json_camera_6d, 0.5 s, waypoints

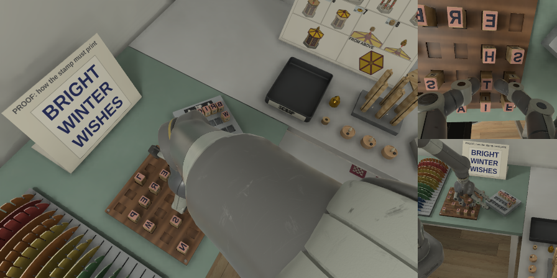R -35 125 746, -1 44 90, 52 -77 38, 20, tips 0 -23 175, 30 125 157, 0 20 178, -30 124 158. Camera 749, 5 -49 -87
{"arm": {"position": [-0.035, 0.125, 0.746], "rotation": [-0.856, -0.468, 0.218, 0.516, -0.768, 0.379], "gripper": 0.020, "thumb": [0.000, -0.023, 0.175], "index": [0.030, 0.125, 0.157], "middle": [0.000, 0.020, 0.178], "ring": [-0.030, 0.124, 0.158]}}

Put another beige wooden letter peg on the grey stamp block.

{"arm": {"position": [-0.036, 0.126, 0.748], "rotation": [-0.856, -0.469, 0.218, 0.517, -0.767, 0.380], "gripper": 0.001, "thumb": [0.000, -0.012, 0.172], "index": [0.030, 0.119, 0.162], "middle": [0.000, 0.002, 0.172], "ring": [-0.030, 0.121, 0.160]}}
